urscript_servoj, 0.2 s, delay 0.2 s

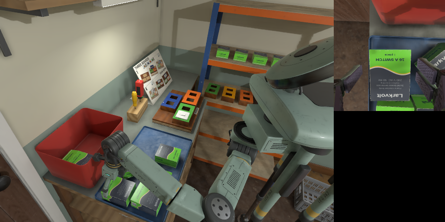R joints -62 96 75 95 85 95 -16, 769 118 87, 16 -5 -99, -30 -95 0, 96. Torso joints 618. Base. Camera 588 548 788, -3 -80 -60, -100 -1 6
servoj([-1.0827, 1.6761, 1.3049, 1.6539, 1.4870, 1.6587, -0.2858])
rq_move(50)
set_torso([0.618])
set_base([0.000, 0.000, 0.0000])

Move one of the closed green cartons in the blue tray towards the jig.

servoj([-1.0814, 1.6574, 1.3264, 1.6655, 1.5065, 1.6387, -0.2921])
